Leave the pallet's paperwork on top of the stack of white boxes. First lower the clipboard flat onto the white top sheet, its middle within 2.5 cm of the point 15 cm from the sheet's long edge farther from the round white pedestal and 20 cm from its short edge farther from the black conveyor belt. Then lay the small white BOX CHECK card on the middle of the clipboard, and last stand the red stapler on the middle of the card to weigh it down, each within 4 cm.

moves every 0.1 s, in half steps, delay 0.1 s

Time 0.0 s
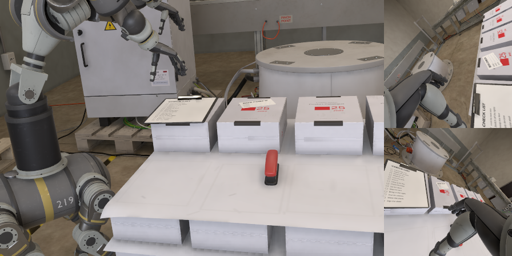C519 R477575602500600501584499555081t513490603i518589604m503590605r489590602l476588586e421471556 L478554699500600500417500445081t513510603i518411604m503411605r489410602l476412586e419535751

hold
R500494500 L500492500e497502494
R500480500502500498500e492490489 L498476498502500498500e491502483
R498464498e488480478 L495458497e481492473
R495452497502500498500e490468477 L495446495502500498500e472480468
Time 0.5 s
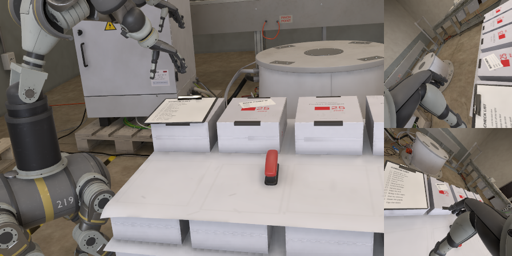C519 R477572602501600501584498555081t513490603i518589604m503590605r489590602l476588586e420470555 L478550699501600501417501445081t513510603i518411604m503411605r489410602l476412586e419536749

R498444498e493456483 L496440499e472472464
R500448500500500500500e498456486 L498448500e472470468
R502454500e500462486 L500458502500500500500e471468472
R500456500e502464486 L502458500e473466472
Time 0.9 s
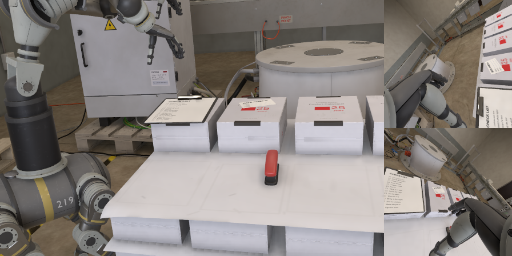C519 R477561602502600502584497555081t513490603i518589604m503590605r489590602l476588586e418462552 L478538698501600501417502445081t513510603i518411604m503411605r489410602l476412586e413530742

R500458500e504466485 L502460498e473466472
R500460500e504466487 L502460500e473466472
R500462500e506468487 L500466502e475468474
R500462502e504468487 L502464502498500500500e477470471
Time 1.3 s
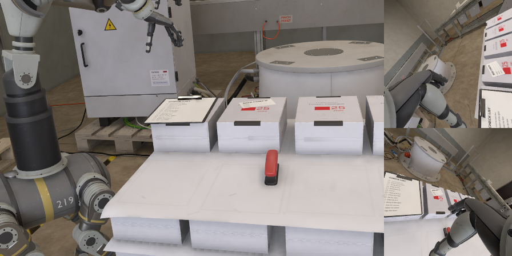C519 R477552602502600502584497555081t513490603i518589604m503590605r489590602l476588586e418454549 L478529698501600501417502445081t513510603i518411604m503411605r489410602l476412586e407522736

R502464502498500502500e506472487 L502468502498500502500e478476467
R502472500e509484482 L502478502e478482467
R502488500498500502500e509498480 L504492501e483496470
Re506506489 L502502502e493508481
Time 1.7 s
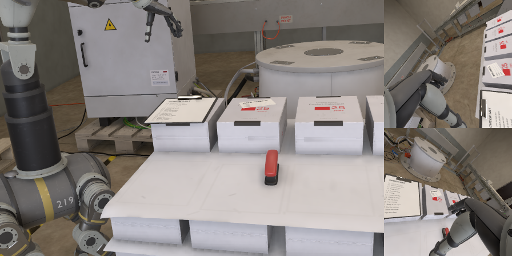C519 R477545602501600501584499555081t513490603i518589604m503590605r489590602l476588586e419448546 L478523699500600500417500445081t513510603i518411604m503411605r489410602l476412586e403517730

L502506502498500502500
hold
hold
hold
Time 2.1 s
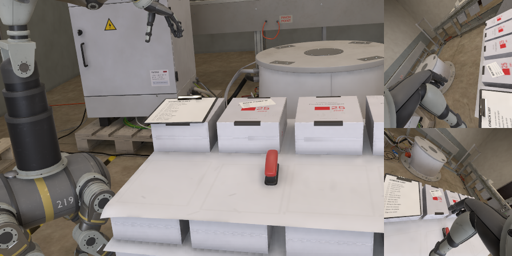C519 R477545602500600501584500555081t513490603i518589604m503590605r489590602l476588586e420449544 L479524699499600499417499445081t513510603i518411604m503411605r489410602l476412586e402518727

R500500500
R502504502498498500500
R504510501496496499500
R504518499493496497500e508528489
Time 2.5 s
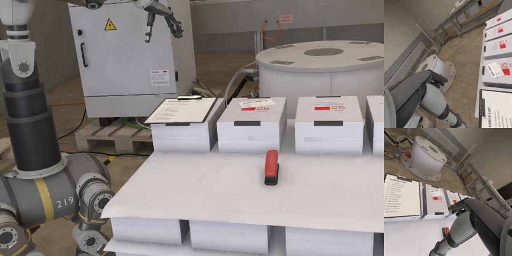C519 R477546602501600499583500556081t513490603i518589604m503590605r489590602l476588586e421450544 L479524699499600500417499445081t513510603i518411604m503411605r489410602l476412586e402518727

R506528501491494497500e514542484
R509536503488490498500e520550485
R509544505483486497500e524558486
R507550507481484497500e526570486
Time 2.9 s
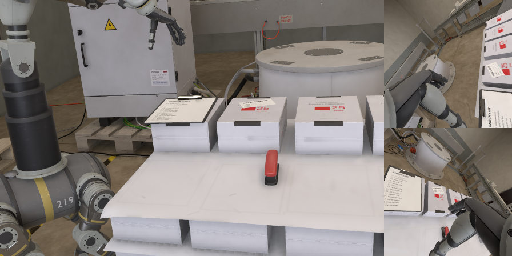C519 R479554602503599490579504561081t513490603i518589604m503590605r489590602l476588586e425460541 L479524699499600500417499445081t513510603i518411604m503411605r489410602l476412586e402518727

R506556511479482497500e528580487
R503560518478480500500e531586493
R500564524476476500500e533598501
R495566531474472502500
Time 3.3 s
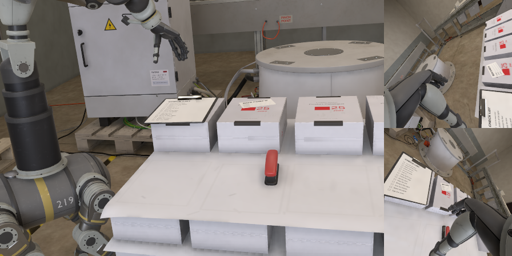C519 R480565605506597477571512570081t513490603i518589604m503590605r489590602l476588586e430473540 L478524699499600500417499445081t513510603i518411604m503411605r489410602l476412586e402518727

R490568538472468505500
R483566543471466507500
R478564552471462507500
R475558559471458509500
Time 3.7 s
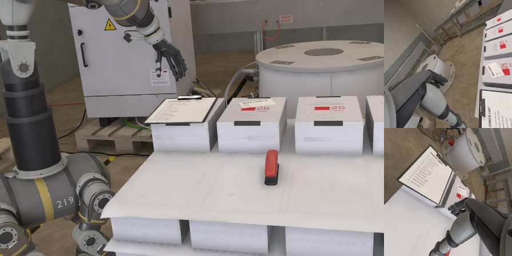C519 R477579613509591460552530580081t513490603i518589604m503590605r489590602l476588586e437496543 L479524699499600500417499445081t513510603i518411604m503411605r489410602l476412586e402518727

R470552564471456511500
R465544569474454512500
R459536572474454512500
R459526572476452514500e512584575
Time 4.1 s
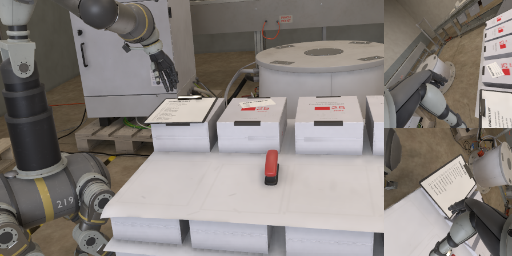C519 R471589626518583446521550584081t513490603i518589604m503590605r489590602l476588586e442519554 L479524699499600500417499445081t513510603i518411604m503411605r489410602l476412586e402518727

R459520572478452514500e507578578
R457514570480454513500e503570577
R460506565482456513500e502560575
R461500561484460513500e500550571
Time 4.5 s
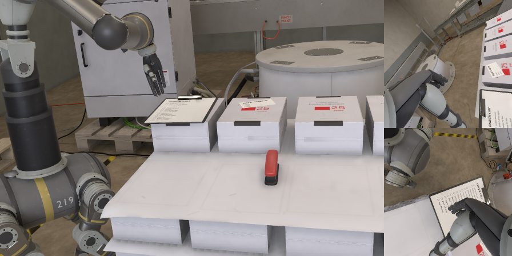C519 R462593641529576442487563576081t513490603i518589604m503590605r489590602l476588586e444536571 L479524699499600500417499445081t513510603i518411604m503411605r489410602l476412586e402518727

R464498555487464510500e497540565
R469494548489466508500e495532558
R474494539491472508500e496526549
R479494530493478507500e496520539
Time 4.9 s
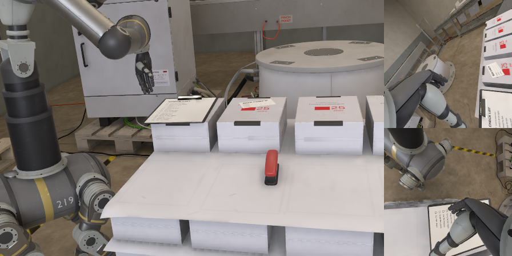C519 R455592652539573444463568563081t513490603i518589604m503590605r489590602l476588586e444545585 L478524699499600500417499445081t513510603i518411604m503411605r489410602l476412586e402518727

R485496521495484505500e496514527
R492496513e497508517
R497498505498498500500
hold
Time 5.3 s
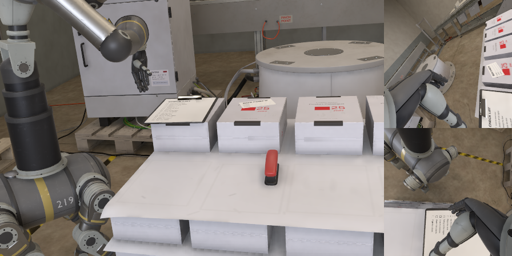C519 R452591656542572445456569557081t513490603i518589604m503590605r489590602l476588586e443548591 L478524699499600500417499445081t513510603i518411604m503411605r489410602l476412586e402518727

hold
hold
R495504507500494498500r500499500
R488508516497490494500t500502501i500498501m500498500r500498500l500499501
R480514528492484491500t500504501m500499500
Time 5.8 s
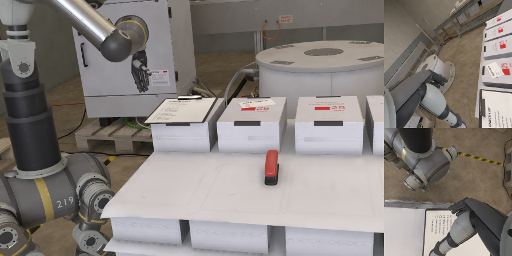C519 R452592657544572446454570555081t513490603i518589604m503590605r489589602l476588586e443549593 L479524699499600500417499445081t513510603i518411604m503411605r489410602l476412586e402518727

R475518534490478487500t500514503i500493502m500496500r500497500l500497502
R470526541488474486500t500502501i500498501m500497500l500499501
R469530544487472484500t500503501i500498501m500499500r500496500l500497502
R471532543487472484500t500514502i500492502m500495501
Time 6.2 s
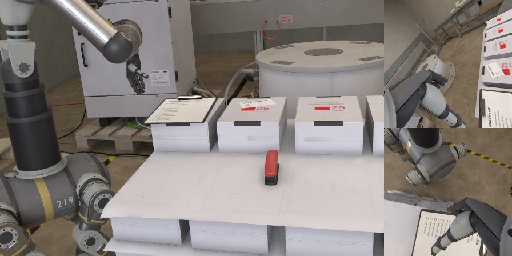C519 R447596664557564448453577544075t512498606i518584606m503586605r490586602l476586587e442551601 L479524699499600500417499445081t513510603i518411604m503411605r489410602l476412586e402518727

R475532543487474484500t500500499i500498500m500497500
R478534538487474484500t500499499i500500499m500496500r500497500l500497501
R481532534489476484500i500504498m500496499r500495500l500497501
R486532529491478485500t500499499i500503498m500495500r500495500
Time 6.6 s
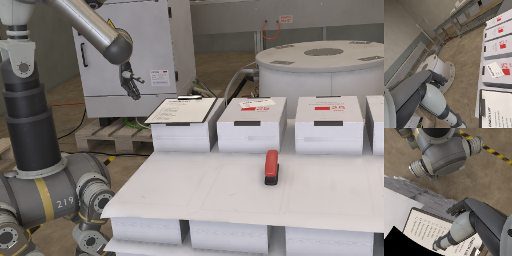C519 R442602673574551456456586527068t513501606i518579607m503583605r490583602l476583589e439554613 L479524699499600500417499445081t513510603i518411604m503411605r489410602l476412586e402518727

R492532526493480485500t500502499i500502498m500495500r500495500l500498501
R497534519493482485500i500498498m500496500l501497502
R498536514493484485500t500504500i500507498m500496500r500496500l501495502
R500538512493484485500i500505499m500499500
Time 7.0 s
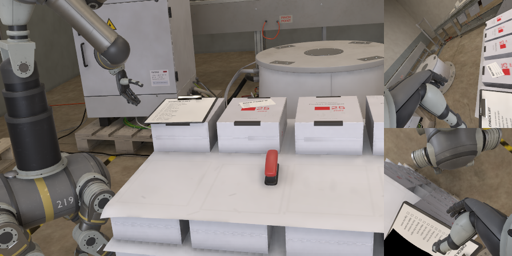C519 R441609678585539465464592515065t513501604i517579606m503577605r490577602l476580590e436555620 L479524699499600500417499445081t513510603i518411604m503411605r489410602l476412586e402518727

R502538512495484485500t500514500i500496501m500496500r500497500l500497501
R506538513495486485500t500501500i500498500m500499500r500499500
R511538514496486487500t500502500i500497500m500495500r500496500l499498500
R512536512496488488500t500501500i500497499m500495500r500495500l499498499
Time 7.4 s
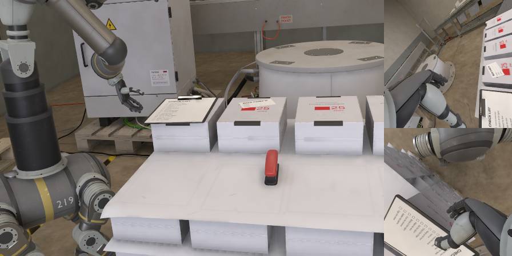C519 R442617681592528473473596508055t513510605i517579606m503573605r490574602l477573592e433556625 L479524699499600500417499445081t513510603i518411604m503411605r489410602l476412586e402518727

R510532509498490488500i500492500m500495500r500495500
R507524505498494490500i500490500m500497500l500500499
R504516501499496494500t500504500i500499500l500500499
R502510500t501516498i500494500m500495499
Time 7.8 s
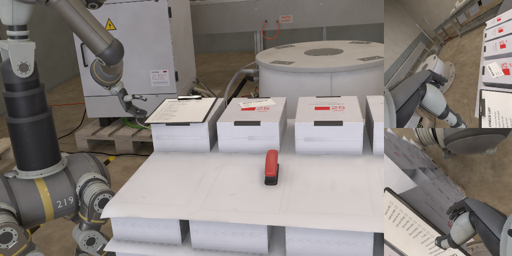C519 R444623684596519479482598504049t513510605i517573606m504568605r490569602l477570592e430558629 L479524699499600500417499445081t513510603i518411604m503411605r489410602l476412586e402518727

Rt500501500i500499500m500499500
R500500500t500497500i500496500m500501500
Ri500497500m500502501r500499500
Rt500497500l500499500
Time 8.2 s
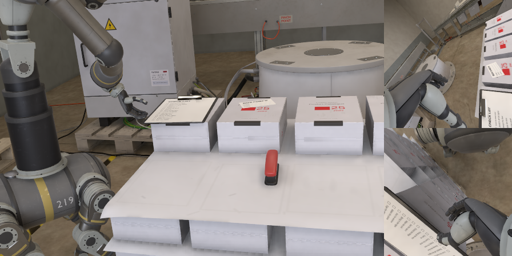C519 R444624684596518480482598504041t513515605i517570606m504566605r490568602l477570591e429558629 L479524699499600500417499445081t513510603i518411604m503411605r489410602l476412586e402518727

R506502499m500499500
R510502498500500498500t500502500m500498500r500498500l500498500
R518504497499500496500t500503500i500498500r500498500
R521508494499500494500t501511498i500494499m500497499r500496500l500496500
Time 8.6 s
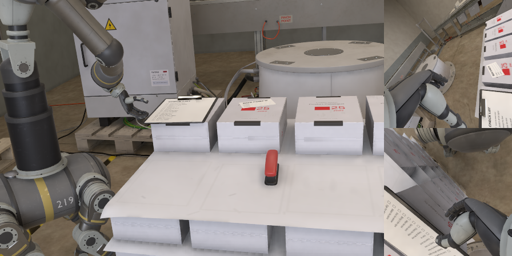C519 R445624683596518480483598504042t513512605i517567606m504567605r490567602l477569591e430558629 L479524699499600500417499445081t513510603i518411604m503411605r489410602l476412586e402518727

R525508494499502494500t500502500i500497500m500497500r500498500
R525506494499502494500t500504500i500497500m500498500r500495500l500495500
R528504495499502494500t501514497i500492499m500495499
R526504496499500496500t500501500i500497500m500498500r500497500l500496500
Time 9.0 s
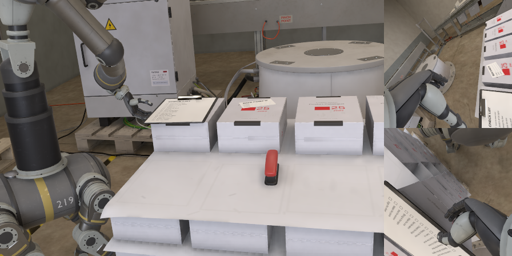C519 R451626682597513479487599503033t513518604i517563605m504564605r490564602l477564591e430557629 L479524699499600500417499445081t513510603i518411604m503411605r489410602l476412586e402518727

R524502496499500496500t499500501i500497500m500495500r500496500l500497500
R524500496t499500501i500499500m500499500r500495500l500496500
R522502496500500498500t501515496i500491498m500496499
R518502497t500501500i500498500m500498500r500498500l500497500
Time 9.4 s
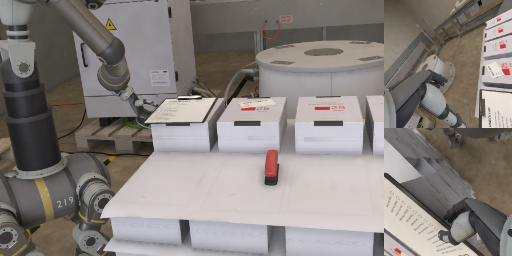C519 R456626681597510478490599502023t513523604i517557605m504559605r490557602l477559591e431556629 L479524699499600500417499445081t513510603i518411604m503411605r489410602l476412586e402518727

R512502498t500498501i500499501m500496501r500498500
R508502499t500499500i500501500m500500501r500497500l500497500
R504502499t501513496i500493498m500497499r500499500l500499500
Rt500498501i501500500m500499500
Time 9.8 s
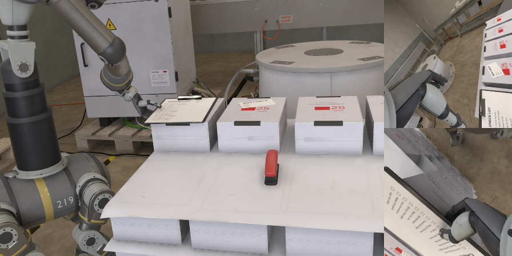C519 R459627681597510478490600502017t513526604i517555605m504556605r490555602l477557591e432556629 L479524699499600500417499445081t513510603i518411604m503411605r489410602l476412586e402518727

Ri500502501
Rt499493502i500502502m500498501r500496500l500497500
R500500500i500497500m500495500r500495500l500495500
Ri500495500m500494500r500495500
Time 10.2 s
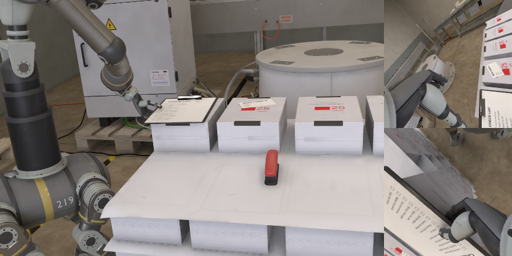C519 R459627681597510478490600502017t513525605i518554605m504555606r490554602l476556591e432556629 L479524699499600500417499445081t513510603i518411604m503411605r489410602l476412586e402518727

Ri500494500m500494500r500495500l501495500
Ri500495500m500495500r500495500l501496500
Ri500494500m500494500r500495500l500496500
Ri500494500m500494500r500495500l500496500
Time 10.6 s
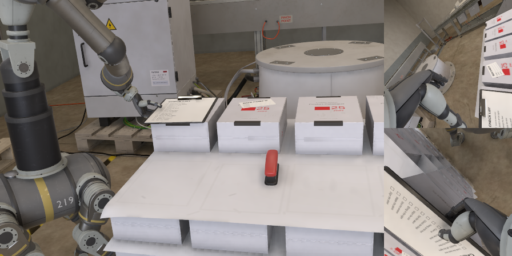C519 R459627681597510478490600502012t512524605i518548606m504548606r490547602l477549591e432556629 L479524699499600500417499445081t513510603i518411604m503411605r489410602l476412586e402518727

Rt500507499i500497499m500499499l500496500
Rt502520494i499492496m500496497r500495500l500494500
Rt504531487i499486492m500493495r500495498
Rt505534481i499483489m500491495r501494497
